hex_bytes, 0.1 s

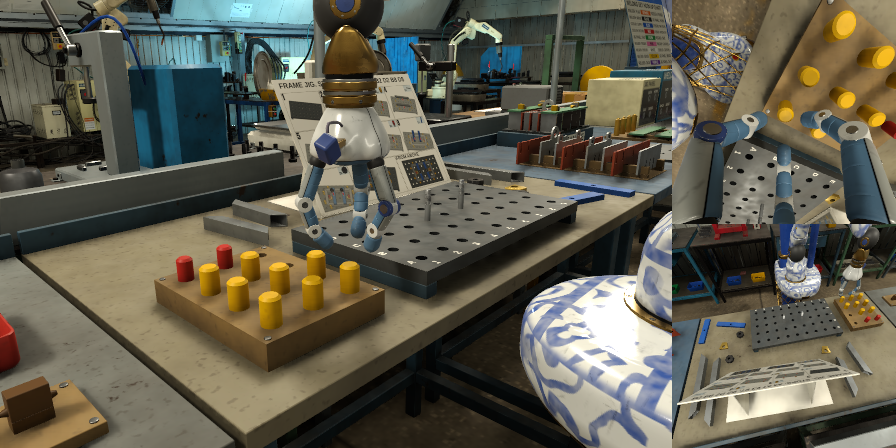R 14 195 595, 0 100 0, -70 0 72, 44, tips 0 -30 146, 26 15 147, -26 15 147. Base. Camera 298, -1 29 96, 100 2 0

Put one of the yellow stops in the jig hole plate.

80280081C800800800AFA800800800800800800800800800800800800
